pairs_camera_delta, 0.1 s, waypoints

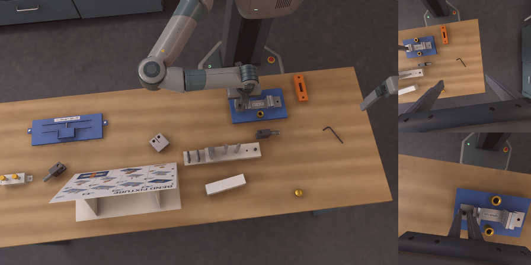R 172 -118 1480, -1 32 95, 99 -11 5, 15. L 605 -93 1128, 0 32 95, 99 -11 4, 128. Base. Camera 1413, 0 -32 -95

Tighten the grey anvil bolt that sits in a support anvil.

R: position x=-10 y=-12 z=+4 rotation rx=+0.0 ry=+0.3 rz=-0.2 grip=-1 | L: position x=+1 y=+0 z=+1 rotation rx=-0.1 ry=+0.0 rz=+0.0 | base forward=+0 left=+0 turn_left=+0.0
